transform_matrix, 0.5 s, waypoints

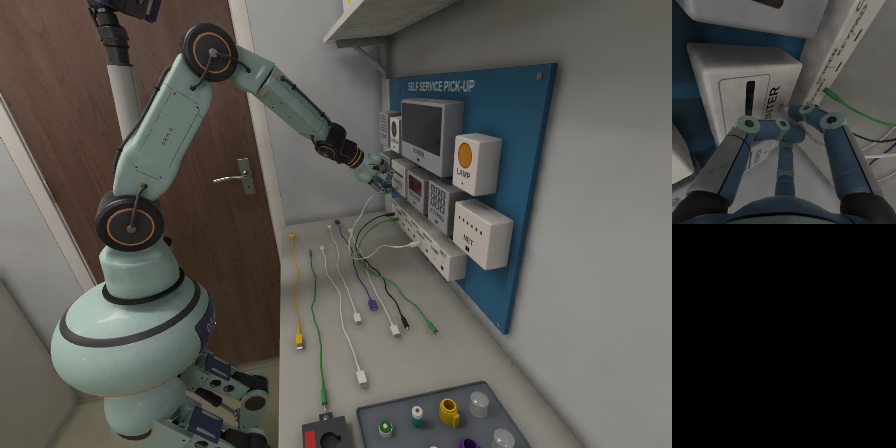R 625 214 230, 73 16 -66, -68 26 -69, 18, tips 0 16 122, 9 9 147, -17 13 149. Base. Camera 319 -678 539, 12 90 -42, 98 -17 -9
matrix: -0.059 -0.676 0.735 0.625 -0.954 0.255 0.158 0.214 -0.295 -0.692 -0.660 0.230; gripper: 0.018; thumb: 0.000 0.016 0.122; index: 0.009 0.009 0.147; middle: -0.017 0.013 0.149
base: 0.000 0.000 0.000

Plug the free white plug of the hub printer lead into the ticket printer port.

matrix: -0.059 -0.675 0.735 0.626 -0.954 0.256 0.158 0.214 -0.295 -0.692 -0.659 0.230; gripper: 0.002; index: -0.003 0.007 0.141; middle: -0.007 0.010 0.145
